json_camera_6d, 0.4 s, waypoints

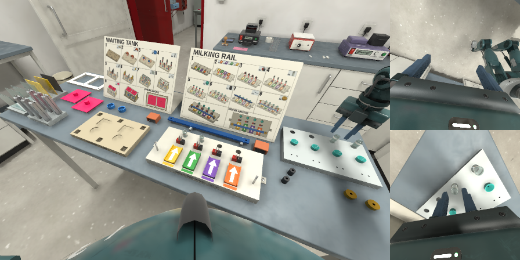R 534 9 552, 0 71 71, 62 56 -55, 32. L -472 112 264, 0 71 71, 98 14 -13, 110. Base. Head 0 45. Camera 472, 0 -70 -71
{"right": {"position": [0.534, 0.009, 0.552], "rotation": [0.784, -0.438, 0.440, 0.621, 0.557, -0.551], "gripper": 0.032}, "left": {"position": [-0.472, 0.112, 0.264], "rotation": [0.190, -0.696, 0.693, 0.982, 0.136, -0.132], "gripper": 0.110}, "base": [0.000, 0.000, 0.000], "head": [-0.002, 0.791]}

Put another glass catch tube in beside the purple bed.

{"right": {"position": [0.534, 0.010, 0.553], "rotation": [0.785, -0.440, 0.436, 0.619, 0.558, -0.553], "gripper": 0.032}, "left": {"position": [-0.472, 0.112, 0.264], "rotation": [0.190, -0.695, 0.693, 0.982, 0.137, -0.132], "gripper": 0.110}, "base": [0.000, 0.000, 0.000], "head": [-0.002, 0.791]}
